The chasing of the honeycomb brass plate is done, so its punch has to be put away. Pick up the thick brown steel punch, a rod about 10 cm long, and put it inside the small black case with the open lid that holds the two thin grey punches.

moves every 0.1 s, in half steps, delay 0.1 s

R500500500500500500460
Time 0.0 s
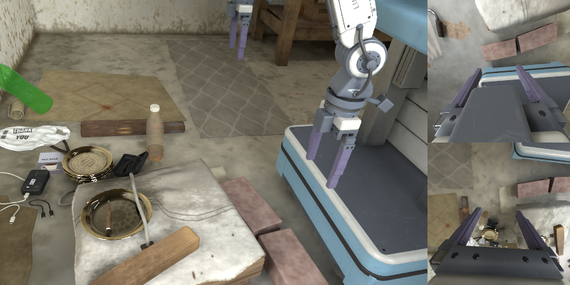C535 R526593502500600500522500402080e532456500 L565610388500600500478500598080e537478387

R493498489500504500460 L496496500
R481494473500512500460 L487492499
R465488448500522500482 L478488499
R452484427500530500500 L471484498
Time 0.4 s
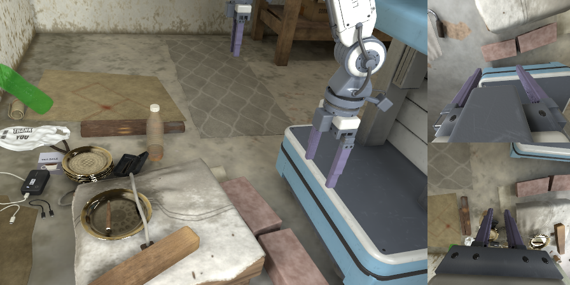C535 R524592500500600500519500402021e532456499 L564609388500600500478500598080e537478387

R438480407500538500500 L467480497
R425476393500544500500 L464476498
R416474381500550500500 L464472498
R412474376500552500500 L462468499
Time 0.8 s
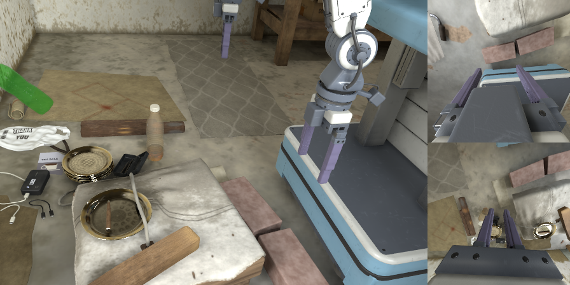C535 R514589487500600500499500400021e531454487 L559606388500600500478500598080e539473387

R412472372500554500500 L462464499
R415472371500554500500 L462460499
R416472372499554502500 L464458498
R416472372499554502500 L467454497
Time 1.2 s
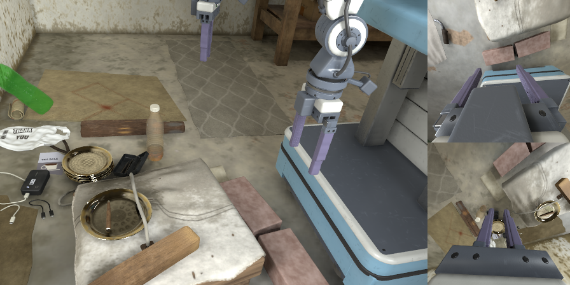C535 R501585467500600501471501404021e531454473 L553601388500600500478500598080e543465387

R416472372497554501500 L469450498
R415472371497552501500 L473446499
R414472373497552501500 L475444500
R412472376498552503500 L480442498
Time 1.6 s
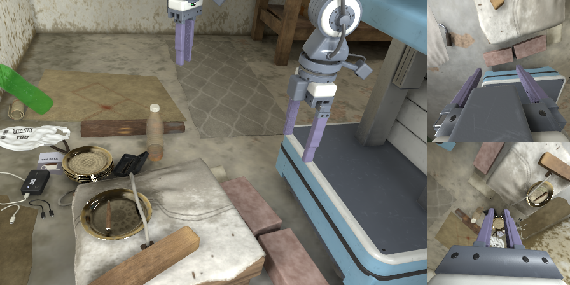C535 R488581448500600500445500416021e530458462 L548593387500600500478500598080e549457387

R413472377497552510500 L482440499
R415474378495552513500 L485438498
R420474378492550518500 L488438498
R421474379490548522500 L490438497
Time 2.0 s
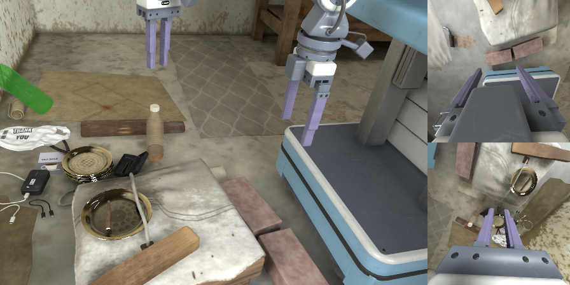C535 R474577429496600499425496434021e528465453 L545584387500600500478500598080e556449387

R423474380489548524500 L495440497
R424476383487548523500 L498440499
R427476390486546520500 L500442500
R429476398486544517500 L502444501
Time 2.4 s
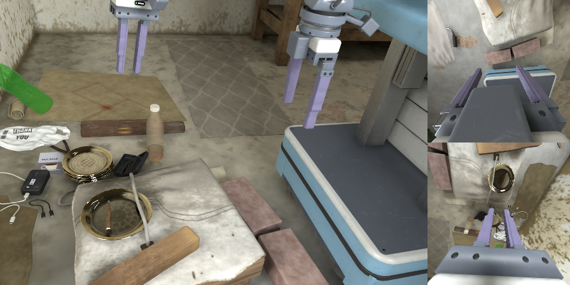C535 R462573411484599497412484456021e528472444 L544575387500600500478500598080e565441388

R437478412489538512500 L503448502
R447484426492530507500 L503454502
R464490450494520503500 L503464502
R480494470496512502500
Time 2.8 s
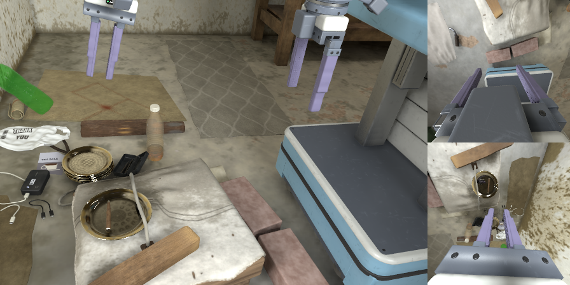C535 R452570397477597495406477476021e526484438 L545567387500600500478500598080e573436388

hold
hold
hold
hold
hold
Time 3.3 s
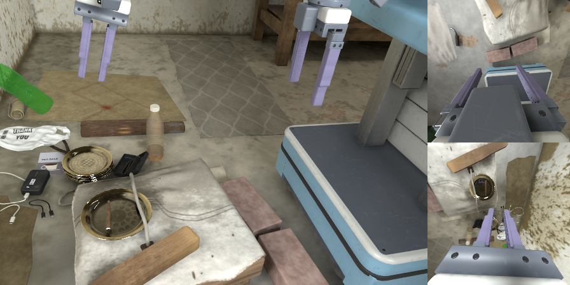C535 R451570395476597495405476479021e526490436 L545565387500600500478500598080e576434388

R500502500 L500502500
R500508500e500510500 L500506500e500508500
R500516500e500518500 L500516500e500516500
R500526500e500528500 L500526500e503526499
R500536500e500538500 L500536500e503536499
R500544500e500548500 L500546500e503546499
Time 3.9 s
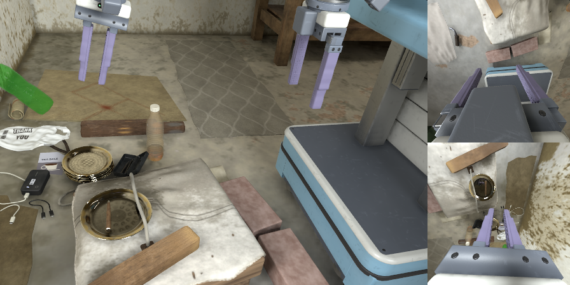C535 R451572395476597495405476479021e526492436 L545567387500600500478500598080e576436388

R500554500e500556500 L500556500e500554500
R500564500e500562500 L500564500e494562499
R500570500e498566499 L500570500e489564499
R500570500e498566499 L500568500e489564499
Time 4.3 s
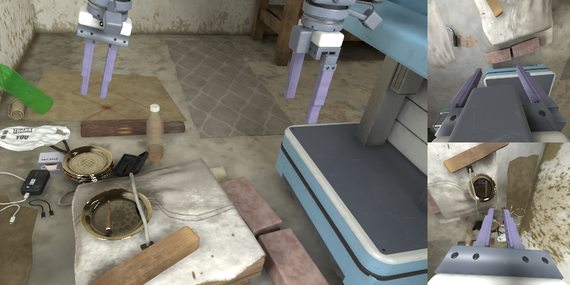C535 R451579395476597495405476479021e526500436 L545575387500600500478500598080e575444388

R500564500e500562500 L500564500e494562499
R500560500e500560500 L500560500e498560499
R500558500e500560500 L500558500e500558500
R500560500e500560500 L500558500e500558500
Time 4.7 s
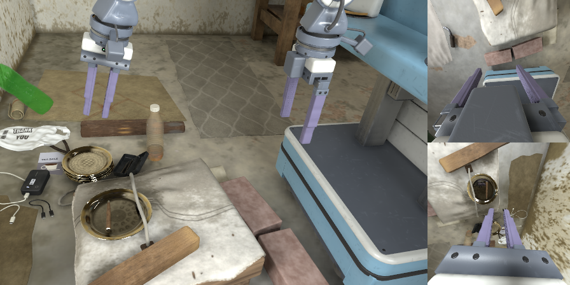C535 R451590394476597495405476479021e526510436 L545585387500600500478500598080e574454388

R500556500e500558500 L500556500e500558500
R500558500e500558500 L500558500e498558499
R500556500e500556500 L500558500e500558500
R500560500e500558500 L500560500e498560499
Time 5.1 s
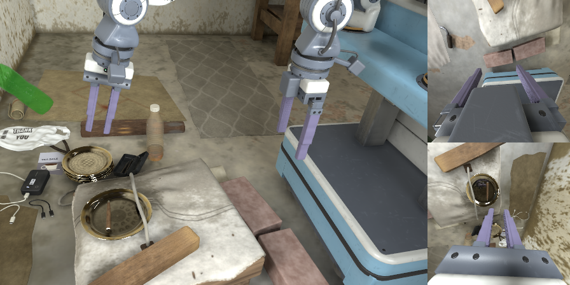C535 R451599394476597495405476479021e526519436 L545594387500600500478500598080e574463388

R500560500e500558500 L500558500e500558500
R500558500e500558500 L500556500e500558500
R500556500e500556500 L500556500e502556501
R500554500e500556500 L500554500e503556499
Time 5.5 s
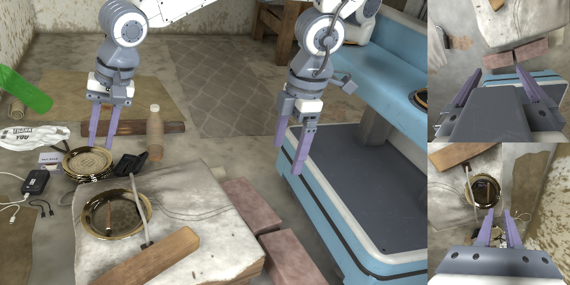C535 R451608394476597495405475479021e526528436 L545603387500600500478500598080e574472388

R500554500e500556500 L500554500e503556499
R500556500e500558500 L500558500e500558500
R500556500e500558500 L500558500e500558500
R500560500e500560500 L500560500e498560499
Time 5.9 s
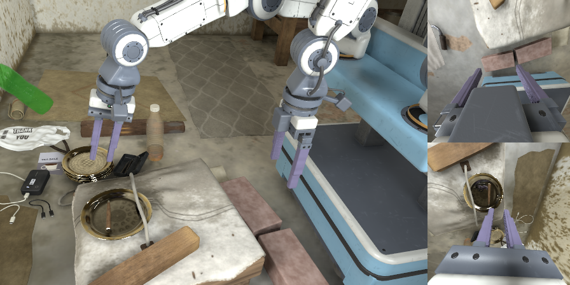C535 R451616394476597495405475479021e526537436 L545612387500600500478500598080e574481388

R500558500e500558500 L500556500e502558501
R500558500e500558500 L500558500e500558500
R500558500e500558500 L500558500e500558500
R500558500e500558500 L500560500e500558500
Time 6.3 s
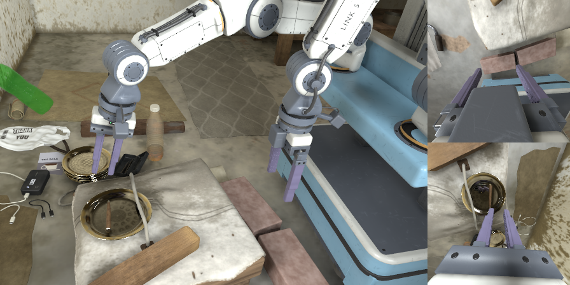C535 R451626394476597495405476479021e526546436 L545621387500600500478500598080e574490388

R500558500e500558500 L500558500e502558501
R500560500e500558500 L502558501e500560500
R500556500e500556500 L502556501e503556499
R500556500e500556500 L500556500e503556499
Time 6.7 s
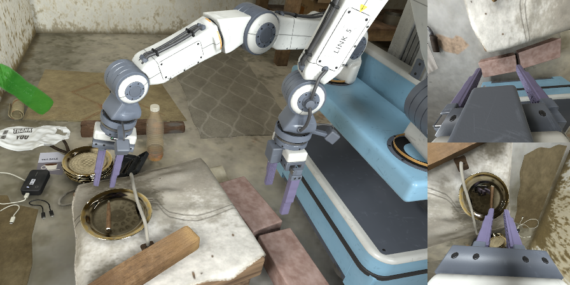C535 R451635394476597495405475479021e526555436 L545630387500600500478500598080e574499388

R500558500e500558500 L500558500e500558500
R500558500e500558500 L500558500e500558500
R500558500e500558500 L500558500e500558500
R500554500e500556500 L500554500e503556499
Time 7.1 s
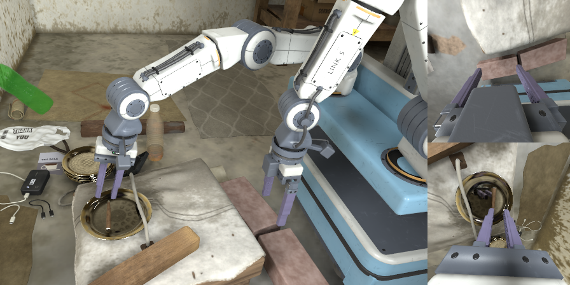C535 R451644394476597495405475479021e526564436 L545639387500600500478500598080e574508388

R500548500e500552500 L500548500e509552500
R500540500e502546501 L500540500e513546501
R500530500e502534501 L500530500e512534500
L500518500e507522499
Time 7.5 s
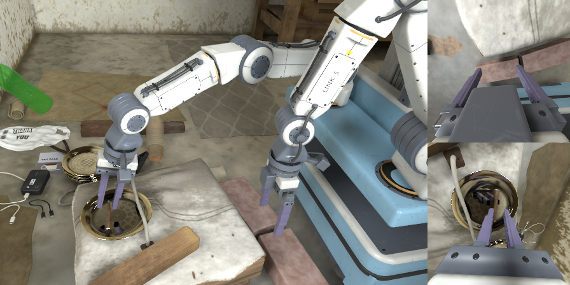C535 R451651394476597495405476479021e526572436 L545647387500600500478500598080e575516388

hold
hold
hold
hold
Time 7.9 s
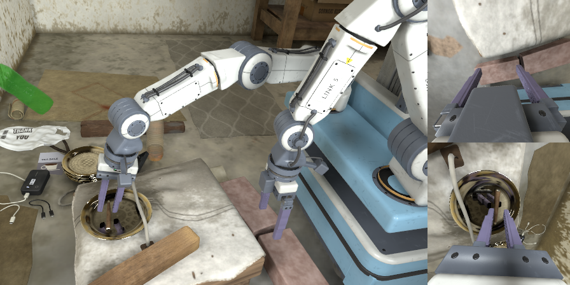C535 R451653394476597495405475479021e526575436 L545649387500600500478500598080e576518388

R500504500500500500495 L500502500
R501508498
R501510498
R502512497
R502512497
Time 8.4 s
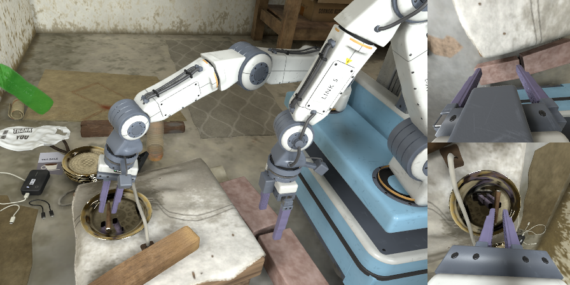C535 R451654394476597495405476479016e526575436 L545649387500600500478500598080e576519388

R502514497
R501514498
R501514498
R500514500
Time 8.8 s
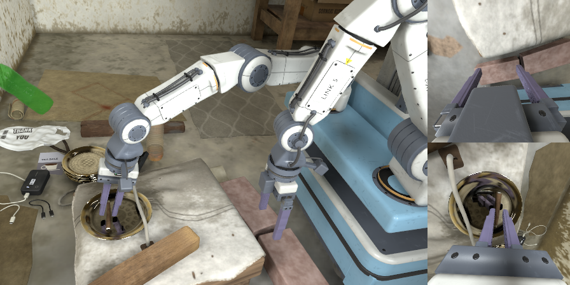C535 R451656394476597495405475479016e526576436 L545649387500600500478500598080e576519388

R502514501
R502514501
R502514501
R500500500
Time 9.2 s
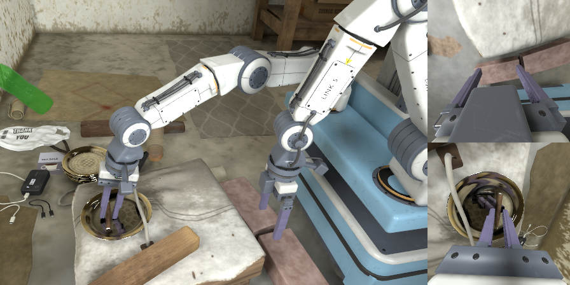C535 R451658394476597495405475479016e526577436 L545649387500600500478500598080e576519388

hold
hold
hold
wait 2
R502502501499500497500
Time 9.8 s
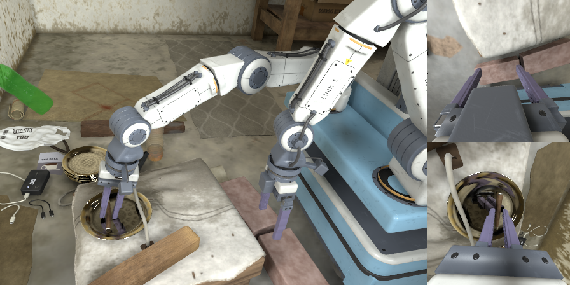C535 R451658394476597495405476479016e526577436 L545649387500600500478500598080e576519388

R502504501500500496500
R499506502501500494500
R499506502502500492500
hold
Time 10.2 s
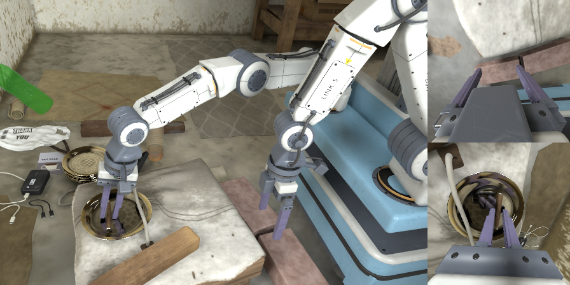C535 R451658394478597495405478479016e525579436 L545649387500600500478500598080e576519388

hold
hold
hold
hold
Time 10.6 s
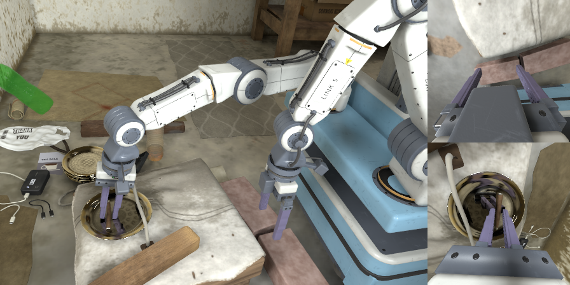C535 R451658394480598495404480479016e524584436 L545649387500600500478500598080e576519388

R500504500500500500483
hold
hold
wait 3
R499484506
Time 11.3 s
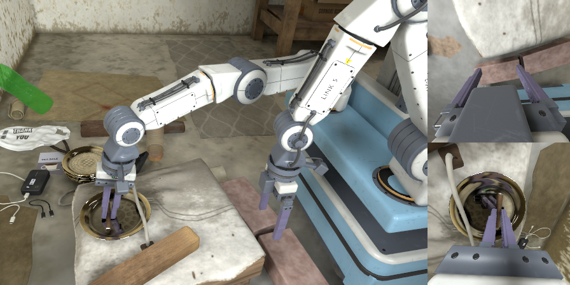C535 R451658394480598495404480479009e524584436 L545649387500600500478500598080e576519388

R499464513500502500500
R496438532502504501500
R493422553501508503500
R488420585502510504500
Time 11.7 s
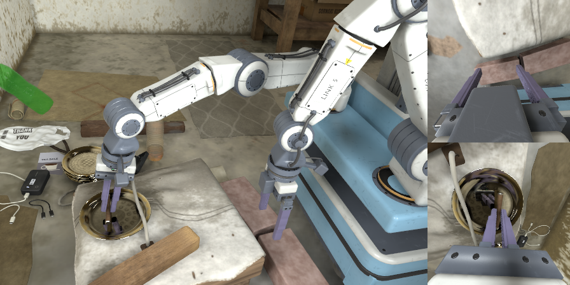C535 R451653396480598496404480480009e525579437 L545649387500600500478500598080e576519388

R483424610504514505500
R481436632506514506500
R479448642508516507500
R479462647509516508500
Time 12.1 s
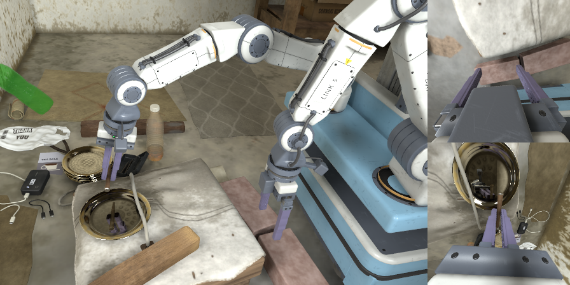C535 R448642413477597499404477486009e526562444 L545649387500600500478500598080e576519388

R479472647509516508500
R478486648510516510500
R479498651510516510500
R480512652510516510500
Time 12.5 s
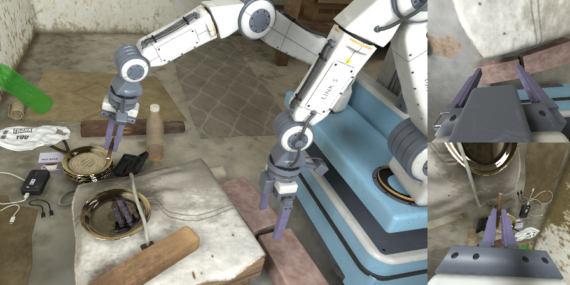C535 R445638436473596506404473493009e526551454 L545649387500600500478500598080e576519388

R480522652508516509500
R482536649508516509500
R483548644507514511500
R485564636507514511500
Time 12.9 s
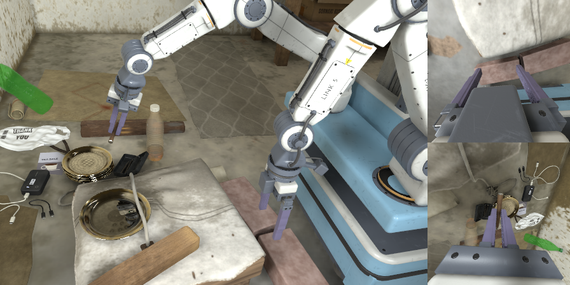C535 R442641459469594513405469500009e526548464 L545649387500600500478500598080e576519388

R486578630507514511500
R487592619506514510500
R488606610504514509500
R489616597502512508500
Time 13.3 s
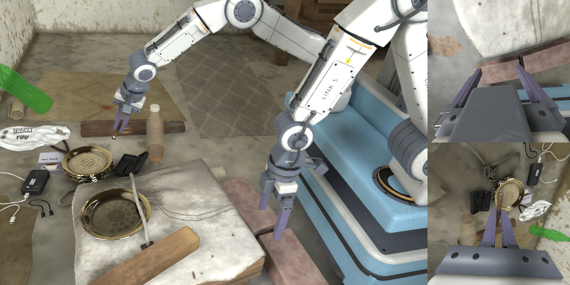C535 R440654479465592518407463506009e522551472 L545649387500600500478500598080e576519388

R488626585503510506500
R489632568
R494638552501504503500
R495632536
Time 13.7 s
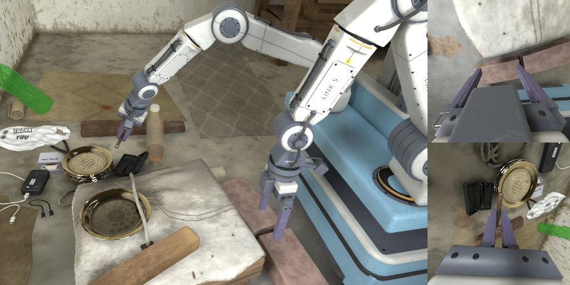C535 R438673492463590522409460510009e516564478 L545649387500600500478500598080e576519388

R500622525
R498600515
R499578506
R499550502
